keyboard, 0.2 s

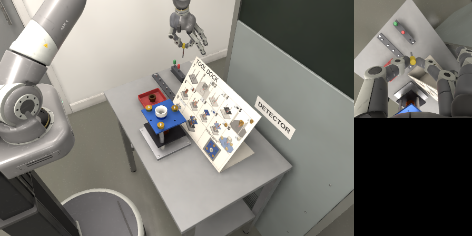R 28 706 1085, 5 98 17, 96 -1 -27, 8, tips 0 -17 175, 30 98 175, 0 14 177, -30 100 175. Base. Camera 1792, 0 75 66, 100 1 0

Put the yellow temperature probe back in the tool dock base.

> a5 r36 s37 e5 x8 index 0 -3 1 ring 0 -2 1
